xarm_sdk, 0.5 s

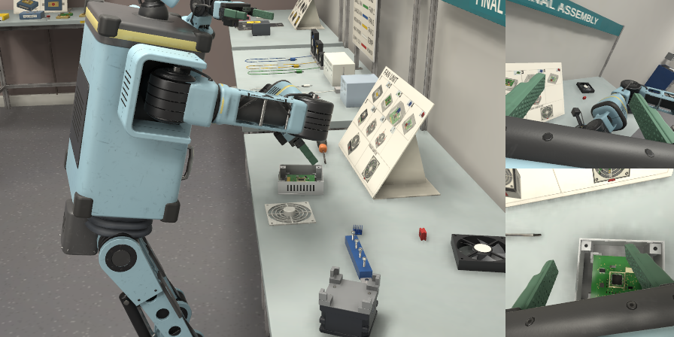R 476 44 84, 57 -8 -82, -15 -99 -1, 88. L 386 216 460, 49 -87 -7, -86 -50 14, 110. Base. Camera -221 -1512 756, 29 87 -39, 94 -33 -2
right.set_servo_cartesian([475.6, 44.4, 84.4, -179.2, -35.1, -9.0])
right.set_gripper_position(679)
left.set_servo_cartesian([386.1, 216.1, 460.3, 117.2, -81.2, 2.5])
left.set_gripper_position(850)
base.move(0.0, 0.0, 0.0)

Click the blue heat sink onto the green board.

right.set_servo_cartesian([472.4, 15.3, 88.5, -179.2, -34.6, -10.5])
right.set_gripper_position(370)
left.set_servo_cartesian([386.0, 216.3, 460.4, 117.2, -81.2, 2.5])
base.move(-0.3, 0.7, 0.0)
